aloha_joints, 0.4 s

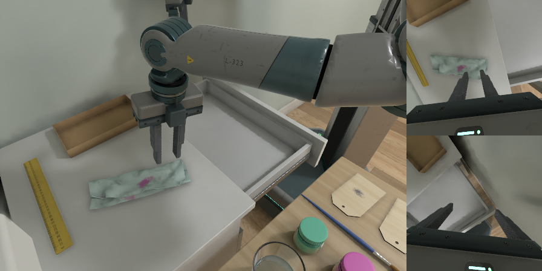R joints 47 -4 -47 81 33 -115 54, 599 64 910, 0 0 -100, 0 -100 0, 128. L joints 25 58 -31 95 57 -82 -35, 564 512 845, 15 2 -99, -81 -56 -14, 36. Torso joints 812. Camera 425 882 1268, 10 -71 -69, -99 -11 -4
[0.431, 1.013, -0.545, 1.658, 0.989, -1.435, -0.608, 0.28, 0.815, -0.078, -0.814, 1.421, 0.576, -2.015, 0.939, 1.00, 0.812]

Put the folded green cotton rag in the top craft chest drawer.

[0.413, 1.057, -0.590, 1.773, 0.979, -1.457, -0.717, 0.28, 0.815, -0.079, -0.815, 1.420, 0.576, -2.014, 0.939, 1.00, 0.812]
